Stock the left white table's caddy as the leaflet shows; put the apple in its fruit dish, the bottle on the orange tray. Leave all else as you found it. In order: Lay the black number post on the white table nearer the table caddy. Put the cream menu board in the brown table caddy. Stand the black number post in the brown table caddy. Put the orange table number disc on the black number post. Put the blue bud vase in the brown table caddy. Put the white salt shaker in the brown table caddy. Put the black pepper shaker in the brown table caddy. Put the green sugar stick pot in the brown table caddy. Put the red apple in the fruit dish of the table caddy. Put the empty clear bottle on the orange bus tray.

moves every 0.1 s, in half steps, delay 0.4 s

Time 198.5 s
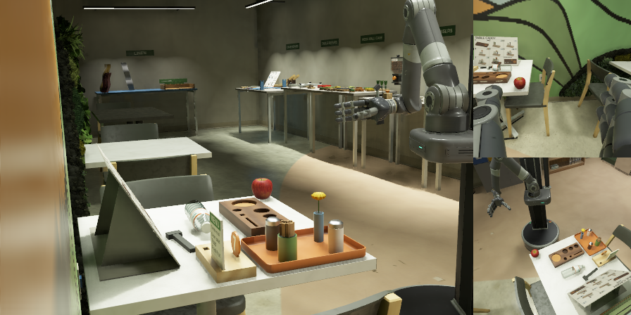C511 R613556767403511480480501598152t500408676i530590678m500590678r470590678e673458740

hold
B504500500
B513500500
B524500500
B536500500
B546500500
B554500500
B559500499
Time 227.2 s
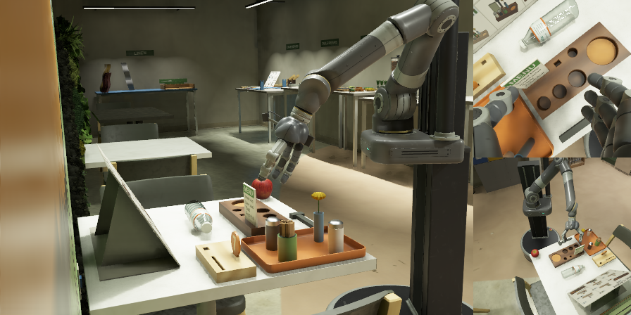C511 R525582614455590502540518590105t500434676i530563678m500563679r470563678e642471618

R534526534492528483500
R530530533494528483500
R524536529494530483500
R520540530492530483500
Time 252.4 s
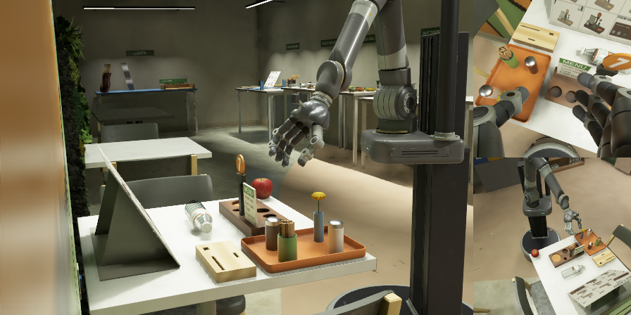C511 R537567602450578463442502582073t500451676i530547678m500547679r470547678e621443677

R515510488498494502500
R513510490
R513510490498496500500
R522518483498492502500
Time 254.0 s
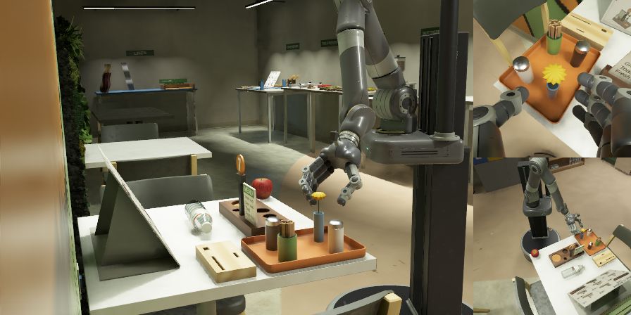C511 R559592585457569442420500560073t500451676i530547678m500547679r470547678e594454666

R484534482t500512500i500488500m500488500r500488500
R481538478t500503500i500499500m500499500r500499500
R484534482t500502500i500498500m500498500r500498500
R488524485t500503500
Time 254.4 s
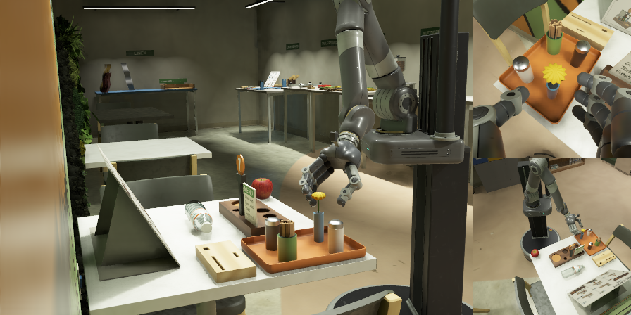C511 R558593585457569442420500560070t500452676i530545678m500545678r470545678e593454666

R491518489t500508499i500495500m500495500r500495500
R495510495t500502500i500499500m500499500r500499500
Rt500506499i500497500m500497500r500497500
R500500500t500499500i500499500m500499500r500499500
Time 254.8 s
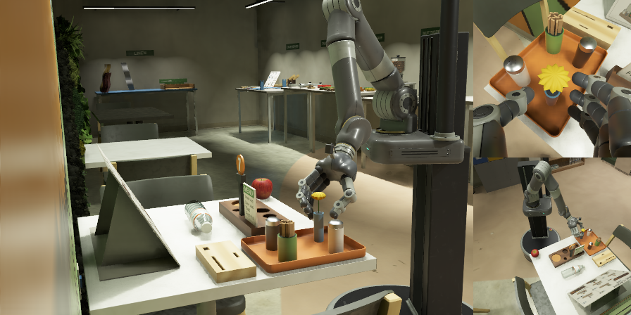C511 R555600581457569442420500560055t500460676i530538678m500538678r470538678e584461660

hold
Rt500503500i500496500m500496500r500496500
Rt500511500i500488500m500488500r500488500
Ri500488500
Rt500511500i500489500m500489500r500489500
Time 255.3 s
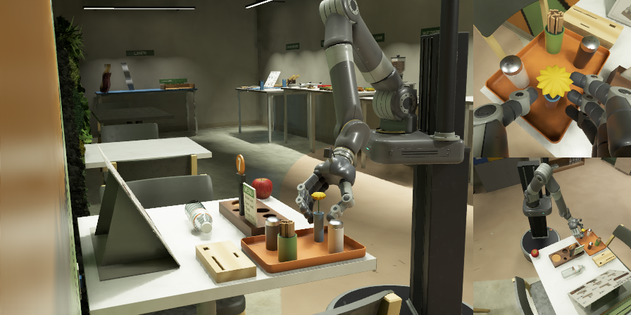C511 R554602580457569442420500560046t500465675i530534678m500534678r470534678e581464659

Rt500503500i500499500m500499500r500499500
Rt500506498i500497499m500497499r500497499
Rt500509497i500496499m500494498r500496499
Rt500509497i500495499r500495499
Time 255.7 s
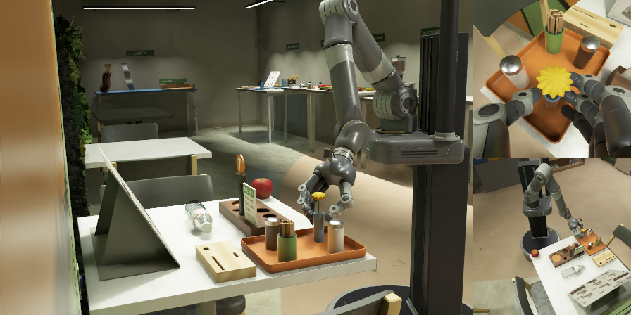C511 R554602579457569442420500560027t500473676i530524678m500524678r470524678e581464659

R500496500t500509497i500496499m500492498r500496499
R500484500i500497499m500490497r500497499
R500472500m500489497
R500460502
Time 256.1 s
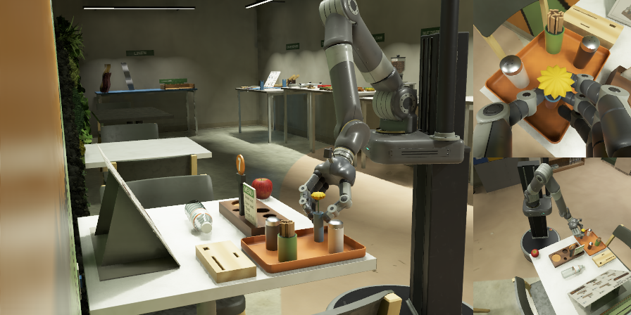C511 R554602579457569442420500560023t500477675i530520677m500523678r470521677e581464659

R500458502i500499500r500499500
R500472500t500507498
hold
R500500500
